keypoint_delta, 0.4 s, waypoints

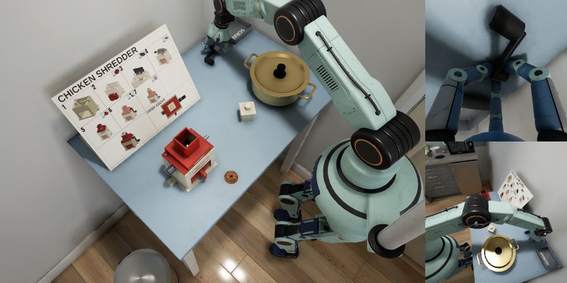R 4 943 957, -17 98 13, -77 -22 59, 22, tips 0 -14 147, 18 10 147, -19 11 146. Base. Camera 961, 0 88 48, 100 0 0

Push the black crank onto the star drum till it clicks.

R500500501483494511516504485t500519488i472484483m527485483 B500500500
